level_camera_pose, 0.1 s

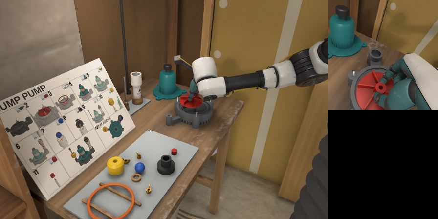R 111 502 915, -28 94 20, 46 -5 88, 7, tips 15 32 124, 16 63 125, 7 45 62, -10 43 56, -22 42 51. Base. Camera 1410, 0 52 85, 100 0 0
R528625479472594520546495588007t500500500i500500500m500500500r500500500l500500500 B500500500

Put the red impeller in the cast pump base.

R532630483471594518551499586000t503527489i504474489m500500501
